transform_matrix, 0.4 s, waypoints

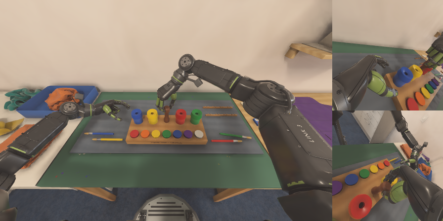R 505 -2 146, 1 1 -100, -45 89 0, 24, tips 15 27 124, 25 66 126, 6 66 126, -10 43 56, -22 42 51. L 518 230 100, -16 -85 -49, -98 18 1, 79, tips 15 1 125, 24 -93 126, 6 -93 126, -10 -40 66, -21 -39 60. Base. Head 0 45. Camera 104 2 531, 71 0 -71, 0 -100 0
right matrix: -0.892 -0.453 0.008 0.505 -0.453 0.892 0.006 -0.002 -0.010 0.002 -1.000 0.146; gripper: 0.024; thumb: 0.015 0.027 0.124; index: 0.025 0.066 0.126; middle: 0.006 0.066 0.126; ring: -0.010 0.043 0.056; little: -0.022 0.042 0.051
left matrix: -0.080 -0.984 -0.162 0.518 -0.487 0.180 -0.855 0.230 0.870 0.010 -0.493 0.100; gripper: 0.079; thumb: 0.015 0.001 0.125; index: 0.024 -0.093 0.126; middle: 0.006 -0.093 0.126; ring: -0.010 -0.040 0.066; little: -0.021 -0.039 0.060
base: 0.000 0.000 0.000
head: 0.000 0.785

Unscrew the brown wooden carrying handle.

right matrix: -0.432 -0.902 -0.017 0.504 -0.902 0.432 0.010 -0.001 -0.002 0.020 -1.000 0.146; gripper: 0.009; thumb: 0.018 0.065 0.107; index: 0.021 0.043 0.117; middle: 0.005 0.046 0.116
left matrix: -0.080 -0.983 -0.163 0.518 -0.486 0.181 -0.855 0.230 0.870 0.011 -0.493 0.100; middle: 0.006 -0.094 0.126
